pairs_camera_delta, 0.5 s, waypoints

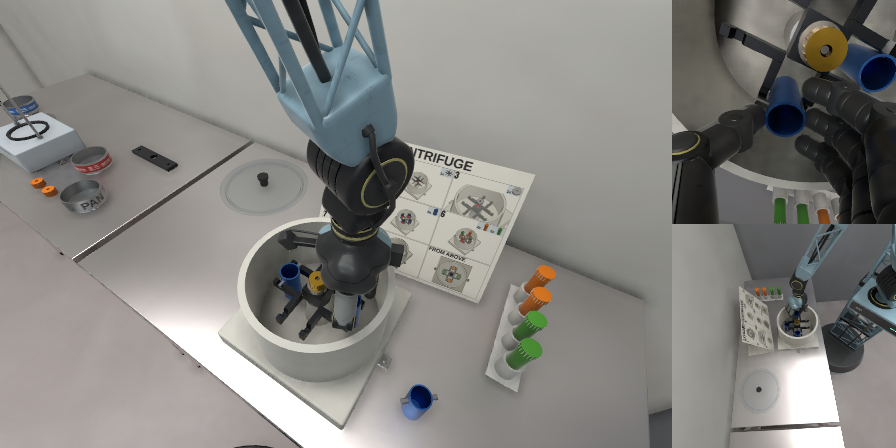R 24 124 516, 0 67 74, 21 -72 66, 34, tips 0 -29 176, 30 24 177, 0 29 179, -30 23 177. Camera 640, 1 -68 -74

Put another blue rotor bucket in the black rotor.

position x=+0 y=+14 z=+14 rotation rx=+0.2 ry=+0.0 rz=+0.0 grip=-15 thumb thumb_x=+0 thumb_y=+6 thumb_z=-2 index index_x=+0 index_y=-1 index_z=+0 middle middle_x=+0 middle_y=-7 middle_z=-2 ring ring_x=+0 ring_y=+0 ring_z=+0
